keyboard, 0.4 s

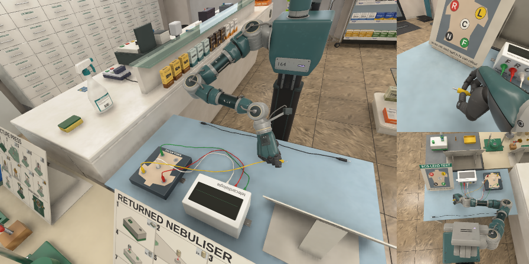R 249 619 482, 44 89 -11, -28 2 -96, 0, tips 18 37 106, 18 57 108, 7 46 62, -10 43 55, -22 42 51. Base. Camera 669, -8 66 75, 99 12 0

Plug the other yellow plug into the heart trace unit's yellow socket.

> a15 r7 w8 i2 e14 l4
